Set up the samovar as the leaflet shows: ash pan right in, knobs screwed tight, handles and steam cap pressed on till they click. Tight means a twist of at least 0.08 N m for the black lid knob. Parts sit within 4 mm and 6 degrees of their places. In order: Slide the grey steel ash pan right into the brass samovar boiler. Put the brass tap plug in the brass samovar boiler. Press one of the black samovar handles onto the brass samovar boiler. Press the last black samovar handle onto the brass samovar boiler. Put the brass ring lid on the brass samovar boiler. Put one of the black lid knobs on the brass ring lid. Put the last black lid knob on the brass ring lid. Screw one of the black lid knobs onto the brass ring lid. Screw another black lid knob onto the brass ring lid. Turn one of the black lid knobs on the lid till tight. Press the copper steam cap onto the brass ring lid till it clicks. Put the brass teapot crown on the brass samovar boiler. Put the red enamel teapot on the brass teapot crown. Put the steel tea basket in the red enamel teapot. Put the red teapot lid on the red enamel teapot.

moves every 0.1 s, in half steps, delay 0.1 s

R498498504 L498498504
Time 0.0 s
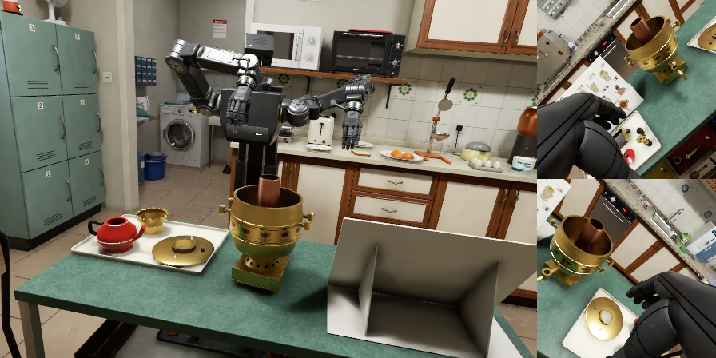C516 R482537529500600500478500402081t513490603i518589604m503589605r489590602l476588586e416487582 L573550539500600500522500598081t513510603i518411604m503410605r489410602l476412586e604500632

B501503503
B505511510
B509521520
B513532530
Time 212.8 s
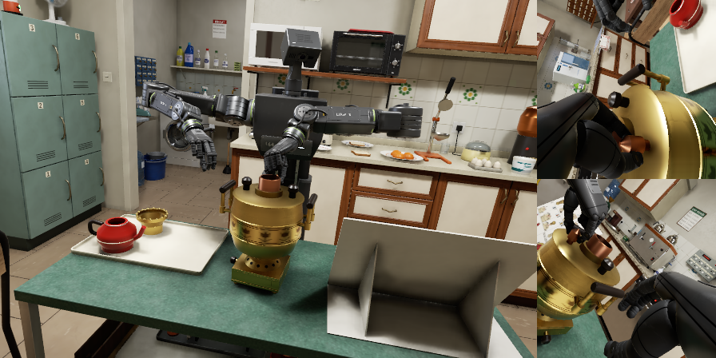C516 R462564478519593468548463421037t513515605i520564606m505564605r492533556l482533550e397524570 L512566467512592462588508546005t513473604i513449605m505462552r491464547l482464543e602523494

L503480503
Lt501492497i501508497
hold
L501498503
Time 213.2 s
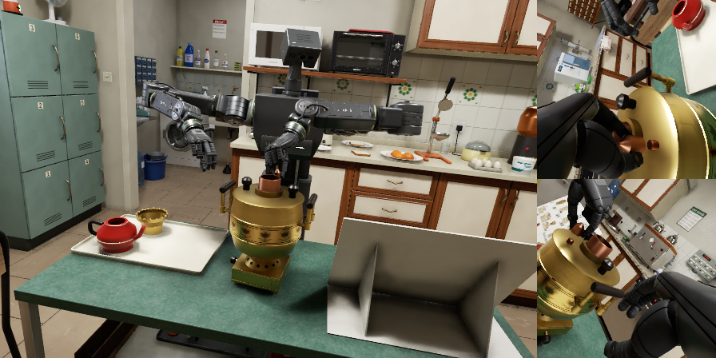C516 R462564478519593468548463421037t513515605i520564606m505564605r492533556l482533550e397524570 L512562467512592462588508546005t513473604i513449605m505462552r491464547l482464543e603521495

hold
hold
L500500500496500498500
L501502498492500499500
hold
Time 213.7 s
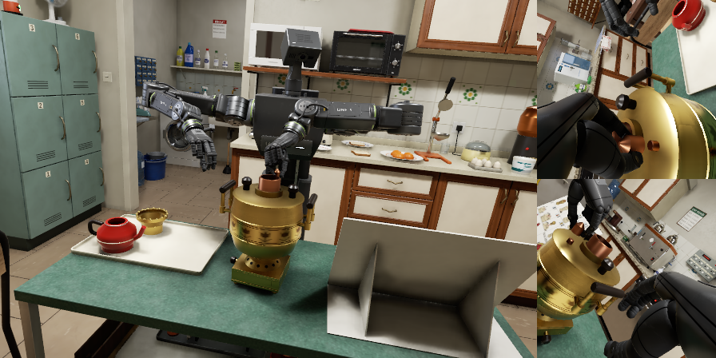C516 R462564478519593468548463421037t513515605i520564606m505564605r492533556l482533550e397524570 L512562467512592462588508546005t513473604i513449605m505462552r491464547l482464543e602521494

L502502501
L501506503e496498500
L501514503
L501518503
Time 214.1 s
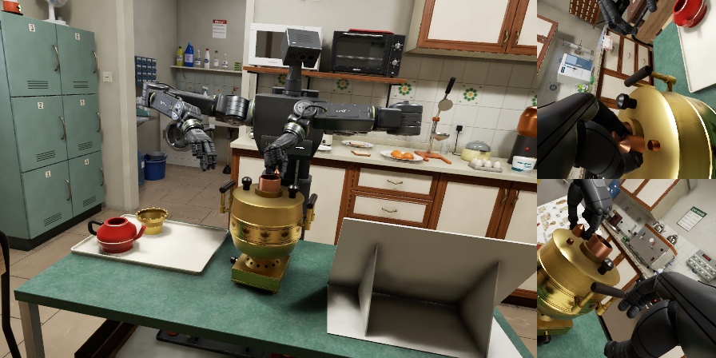C516 R462564478519593468548463421037t513515605i520564606m505564605r492533556l482533550e397525570 L511563466513590459588509546005t513473604i513449605m505462552r491464547l482464543e602521494

L502522501
L502524501
L504524500
L502522501
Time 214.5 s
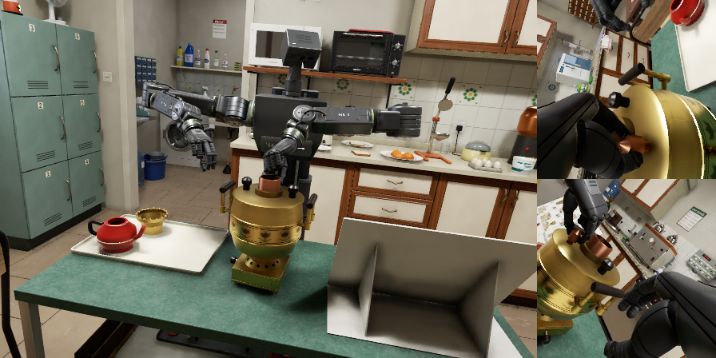C516 R462564478519593468548463421037t513515605i520564606m505564605r492533556l482533550e397525570 L511566466513590459588509546005t513473604i513449605m505462552r491464547l482464543e602523494

L502518501
L502516501t502492498
Lt505490498i502511497
L503508497t506488497i502513495
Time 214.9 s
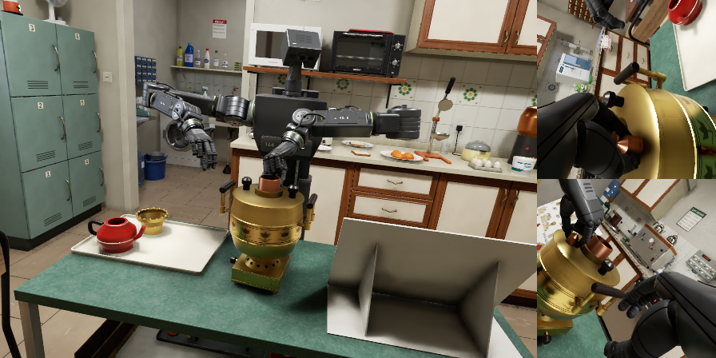C516 R462564479519593468548463421037t513515605i520564606m505564605r492533556l482533550e397525570 L511569467512590458588509546004t510472603i513449605m505462552r491464547l482464543e602524494

L503502497t505486496i503515494
L503496497t504485495i503517493
L504492500t504483494i503519493
hold
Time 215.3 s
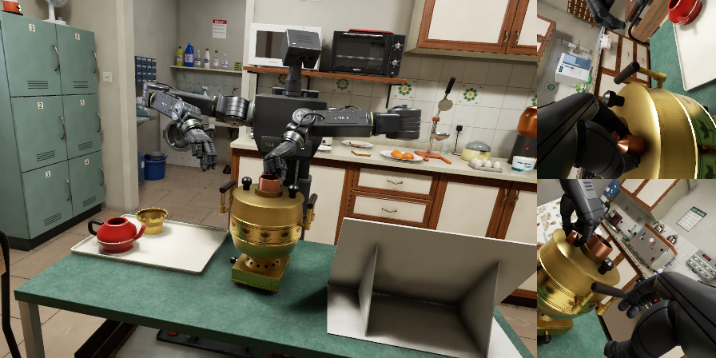C516 R462564479519593468548463421037t513515605i520564606m505564605r492533556l482533550e397525569 L511569466513590458588509546003t510471603i514450605m505462552r491464547l482464543e602524494

Lt503485495i503515494
Lt501491498i501509497
Lt501493498i501507497
hold
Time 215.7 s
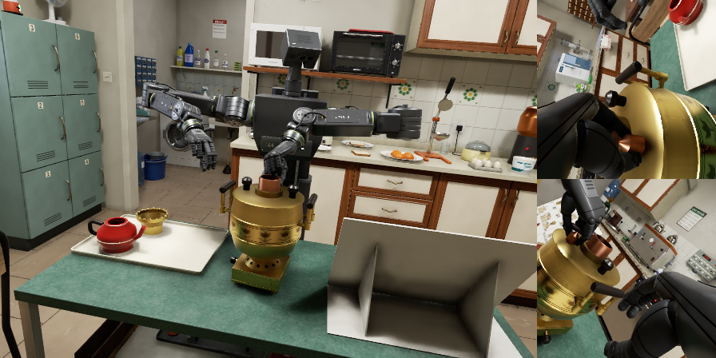C516 R462564479519593468548463421037t513515605i520564606m505564605r492533556l482533550e397525570 L512568466513590459588509546003t511472604i514450605m505462552r491464547l482464543e602524494

L502498501
hold
L502496501
L502494501
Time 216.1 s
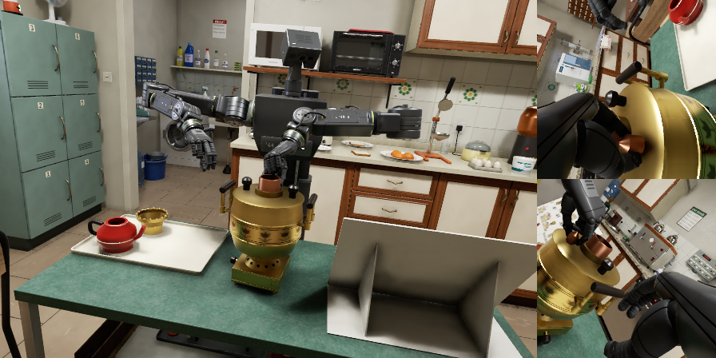C516 R462564478519593468548463421037t513515605i520564606m505564605r492533556l482533550e397525570 L512568466512590459588509546004t511472604i513450605m505462552r491464547l482464543e602524494

L502492501
hold
Lt499493498
hold
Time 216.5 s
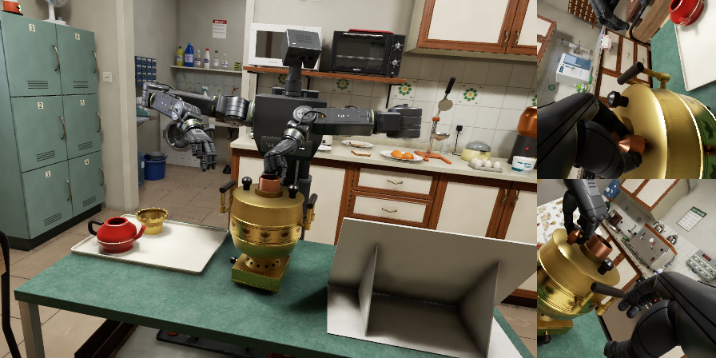C516 R462564478519593468548463421037t513515605i520564606m505564605r492533556l482533550e397525570 L512567466512590459588509546004t512472604i513450605m505462552r491464547l482464543e602523494

hold
L501504503t501489496i502511496m500500501l500501500
L503508503t501491497i501509497
Lt501497499i501503499m500501500l501500500
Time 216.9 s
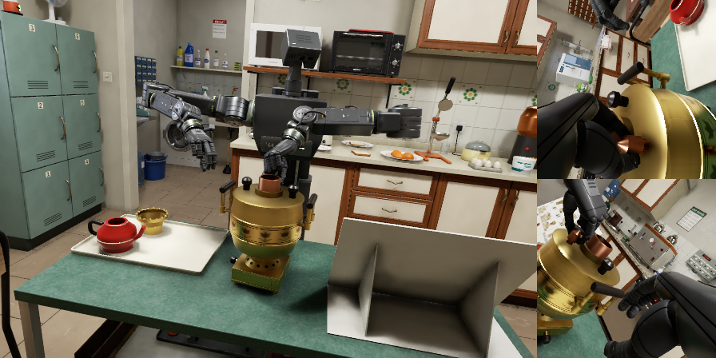C516 R462564478519593468548463421037t513515605i520564606m505564605r492533556l482533550e397525570 L511567466512590459588509546003t510471603i513450605m505462553r491464547l481465543e602523494

Lt500501500i500499500m500500499l500499500
Lt500502500i500498500
Lt500502500
Lt500503500i499498500
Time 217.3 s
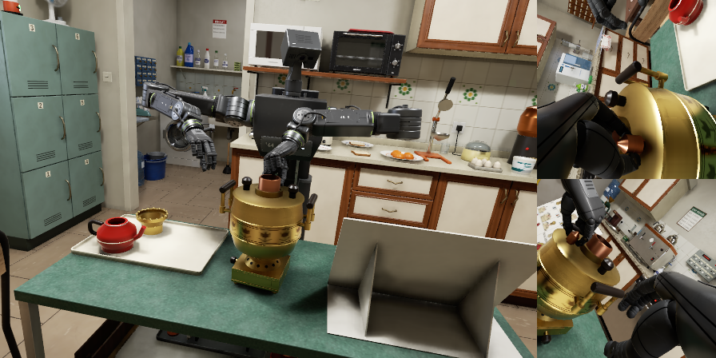C516 R462564478519593468548463421037t513515605i520564606m505564605r492533556l482533550e397525570 L512568466512590459588509546006t510473603i513448605m505462552r491464546l481464542e602524494

Li500497500
Lt501503500m500500502r500500501l500500501
Lt502503501i500498501m500500504r500501503l501502504
Li499498501m500500506r501503504l501503504
